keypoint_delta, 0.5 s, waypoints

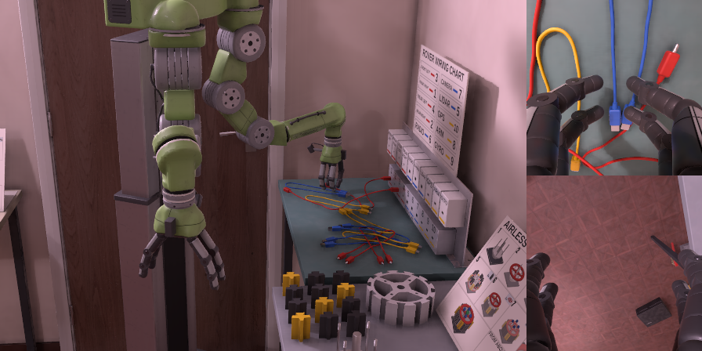R -153 653 1142, 0 100 0, 96 0 -29, 126, tips 18 -74 147, 18 74 147, -18 74 147, -18 -74 147. L 245 882 2161, 1 100 0, 45 0 89, 23, tips 18 19 147, 18 -19 147, -18 -19 146, -18 19 146. Base. Camera 918, 0 37 93, 100 -1 0

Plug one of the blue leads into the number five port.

R500500501499500498499500499 L494513497497500497503500504t500500500i500500500m500500500r500499500 B500500500
